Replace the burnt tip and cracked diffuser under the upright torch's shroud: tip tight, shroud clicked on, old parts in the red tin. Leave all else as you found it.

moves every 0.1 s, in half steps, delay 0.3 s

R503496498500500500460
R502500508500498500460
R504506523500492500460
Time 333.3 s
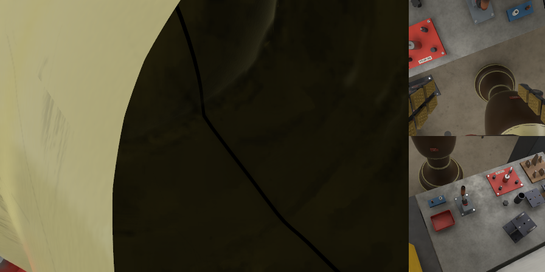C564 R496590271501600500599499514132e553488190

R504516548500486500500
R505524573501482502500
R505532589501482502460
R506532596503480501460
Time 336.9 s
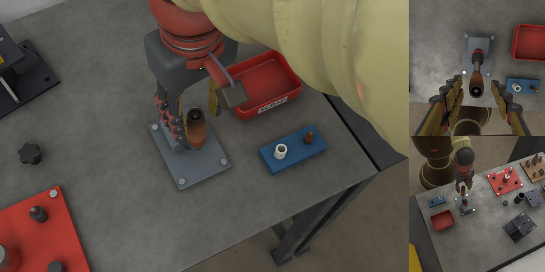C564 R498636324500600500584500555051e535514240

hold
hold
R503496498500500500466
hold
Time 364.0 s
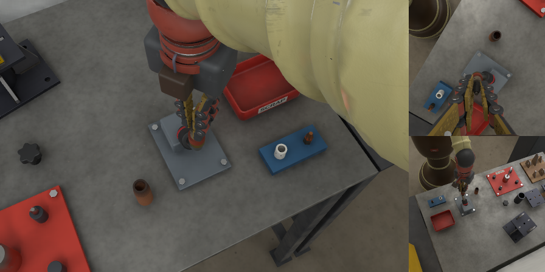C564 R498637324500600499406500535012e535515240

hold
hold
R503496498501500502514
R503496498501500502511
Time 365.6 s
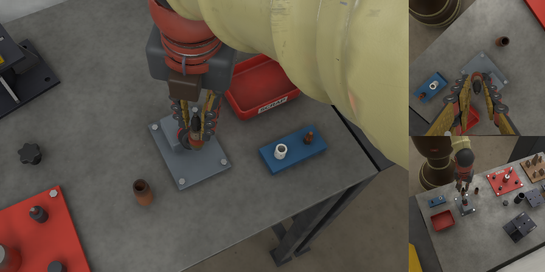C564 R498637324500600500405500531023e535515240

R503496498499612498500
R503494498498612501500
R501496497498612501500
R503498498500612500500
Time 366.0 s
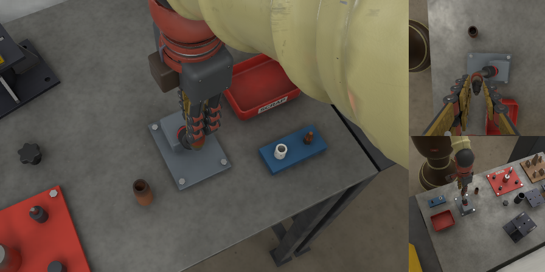C564 R498637324500600500457500590023e535515240

R502496499500612500500
R502496499500612500500
R502496496498612501500
R502496496498612501500
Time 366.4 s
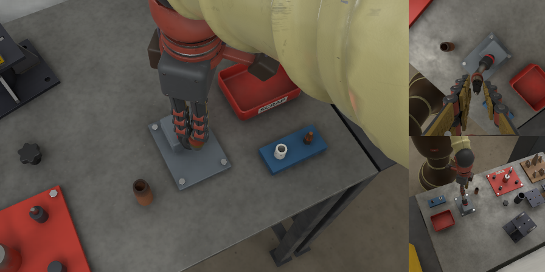C564 R498637324500600500536500593023e535515240

R503496498500612500500
R502496499500612500500
R501496497500612500500
R502496496498612501500
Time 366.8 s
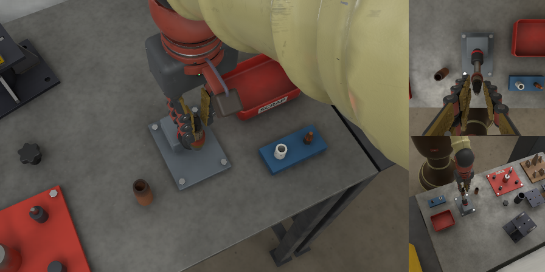C564 R498637324500600500592500539023e535515240

R503496498498612501500
R503496498500614500500
R502496499500614500500
R501498497500612500500
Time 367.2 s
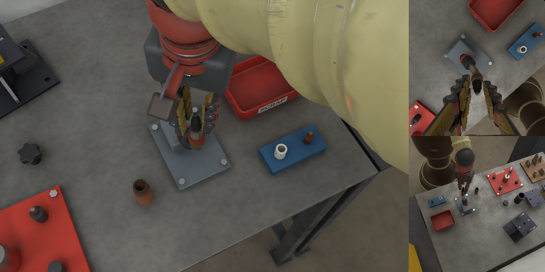C564 R497637324500600500592500461023e535515240

R503498498500612500500
R503496498500612500500
R503496498501608502500
R502496499501572502500
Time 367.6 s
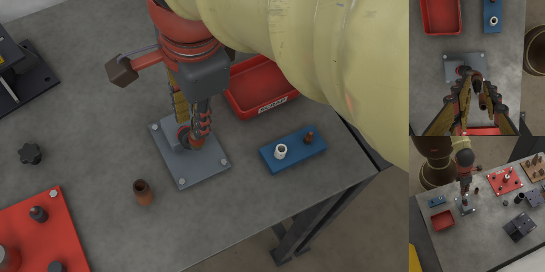C564 R498637324500600500535500406023e535515240

R502496496500530500500
hold
hold
R502496499500498500484
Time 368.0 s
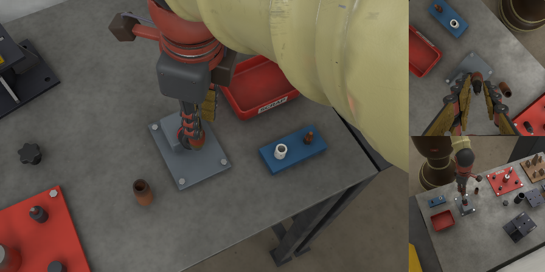C564 R498637324500600500467500406023e535515240

hold
hold
hold
hold
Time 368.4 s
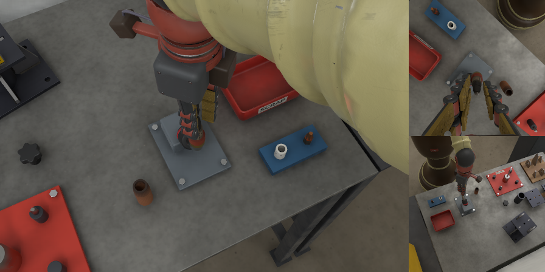C564 R498637324501600500464500407023e535515240

hold
hold
hold
R503496498501496502500
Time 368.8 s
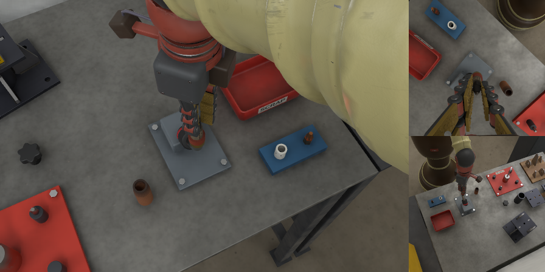C564 R498637324501600500465500406013e535515240

R503496498501460502500
R502496499500418500500
R502496499502394499500
R502496499503388501500
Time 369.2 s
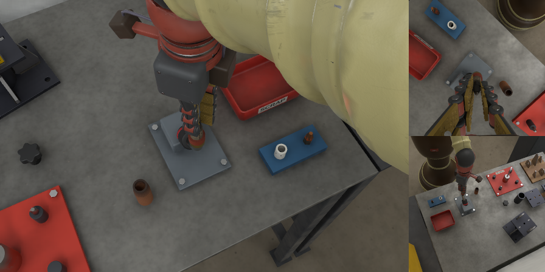C564 R498637324500600500466500406012e535515240

R502496499503388501500
R502496499502388499500
R502496499502388499500
R502496499501388502500
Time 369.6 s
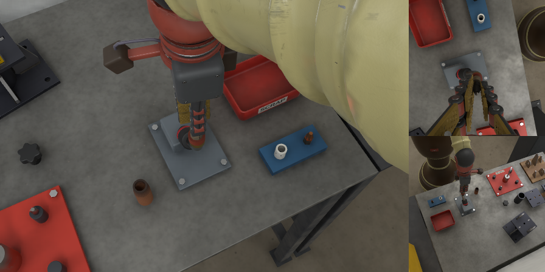C564 R498637324500600500532500405012e535515240

R502496499501388502500
R502496499503386501500
R502496499503386501500
R502496499501388502500
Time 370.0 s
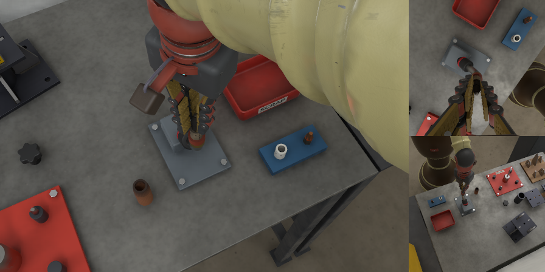C564 R498637324500600500590500457012e535515240

R502496499501388502500
R502496499503388501500
R502496499501388502500
R502496499501388502500
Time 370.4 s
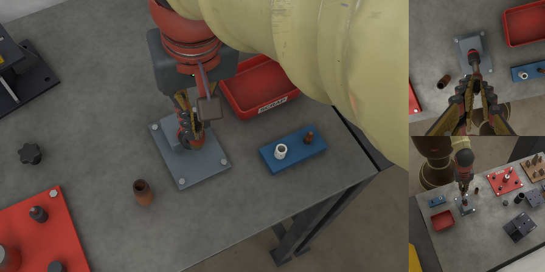C564 R498637324500600500594500535012e535515240

R501496497503388501500
R501496497503388501500
R501496497500386500500
R503496498500386500500
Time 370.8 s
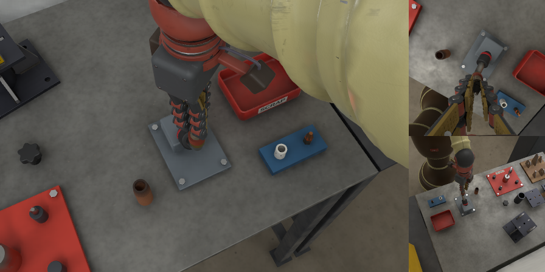C564 R498637324500600499539501592012e535515240

R503496498501388502500
R503496498501388502500
R503496498503388501500
R503496498503388501500
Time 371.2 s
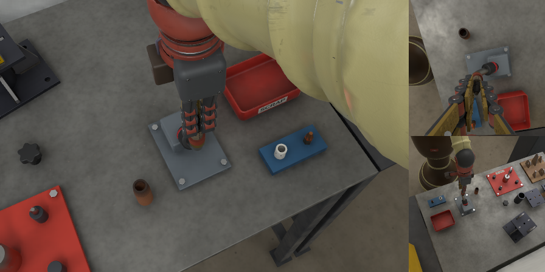C564 R498637324500600499460501592012e535516240

R503496498501388502504
R503496498500392500500
R503496498500428500500
R503496498501470502500
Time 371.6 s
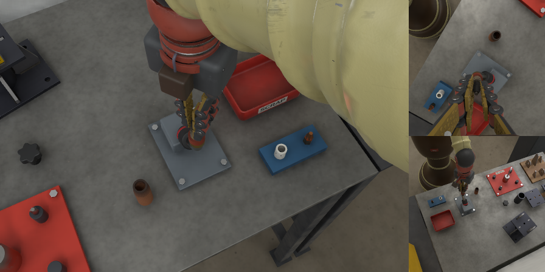C564 R498637324500600500407501536012e535515240

hold
hold
hold
hold
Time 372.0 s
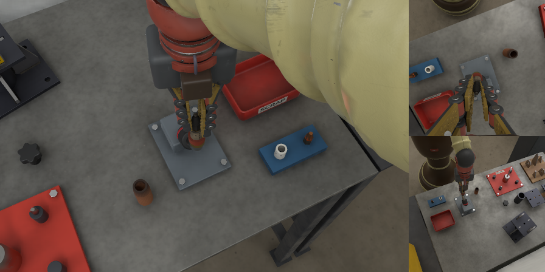C564 R498637324500600499401500484012e535515240

R503496498500500500514
R503496498500500500512e494498510
Re495502512
hold
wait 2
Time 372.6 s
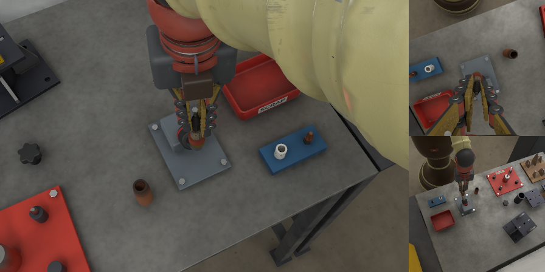C564 R498637324500600499401500483012e535515240

hold
hold
R502496499500520500500
R502496499500562500500
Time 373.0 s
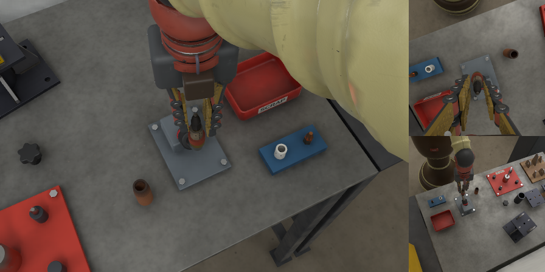C564 R498637324500600499401500484024e535515240

R503496498500598500500
R502496496500612500500
R502496496500612500500
R502498499500612500500
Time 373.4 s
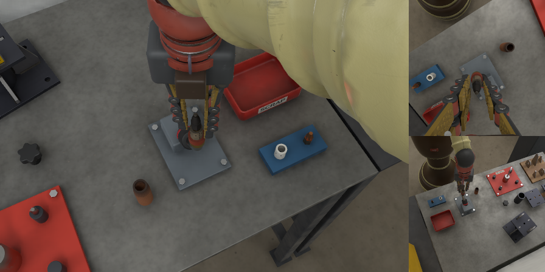C564 R498637324500600499401500512024e535515240

R502498499500612500500
R502496499500612500500
R502496496498612501500
R502496496498612501500
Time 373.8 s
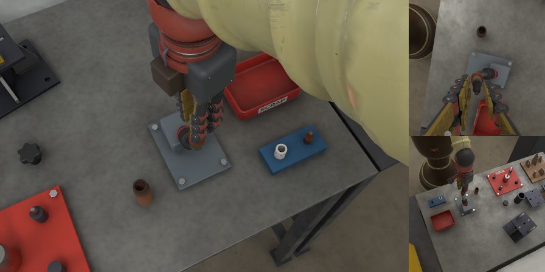C564 R498637324500600500440500580024e535515240

R503498498500612500500
R503496498500612500500
R503496498498614501500
R502496499498614501500
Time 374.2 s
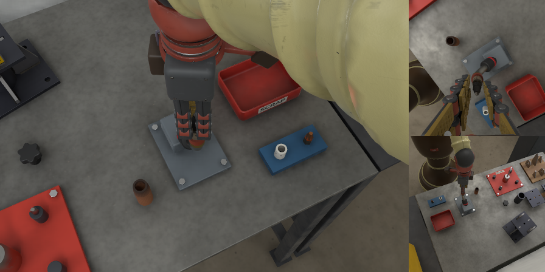C564 R498637324500600500516500599024e535515240

R502498499500612500500
R502496499500612500500
R502496496500612500500
R503496498498612501500
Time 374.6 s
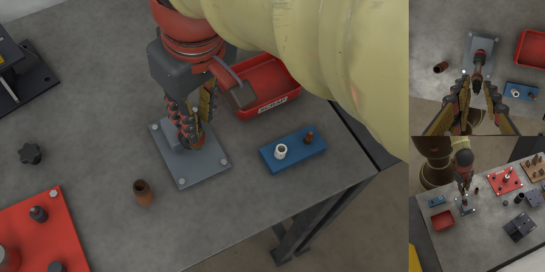C564 R498637324500600500583500556024e535515240

R502498496498612501500
R503496498500612500500
R503496498500612500500
R502496499500612500500
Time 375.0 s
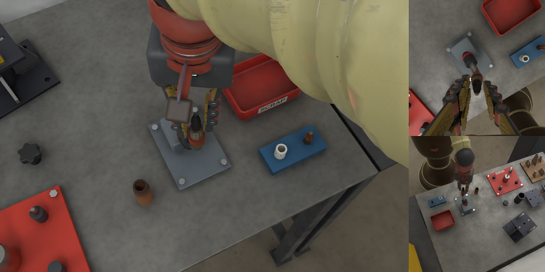C564 R498637324500600500598500480024e535515240

R501496497498612501500
R501496497500612500500
R503498498500612500500
R503498498500612500500
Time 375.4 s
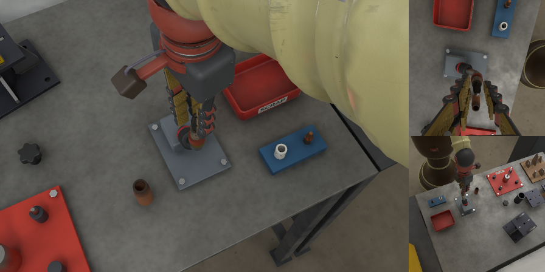C564 R498637324500600500554500416024e535515240

R503496498500592500500
R501496497500550500500
R501496497501516502500
hold
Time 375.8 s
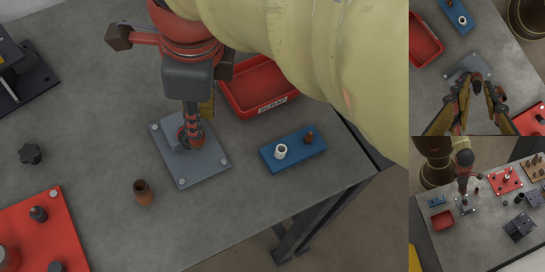C564 R498637324501600500477500403024e535515240

hold
R503496498500500500484
hold
hold
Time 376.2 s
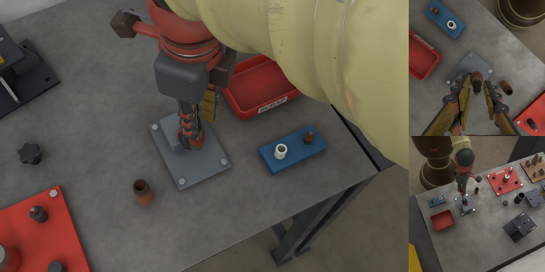C564 R498637324500600500464500407024e535515240

hold
hold
hold
hold
hold
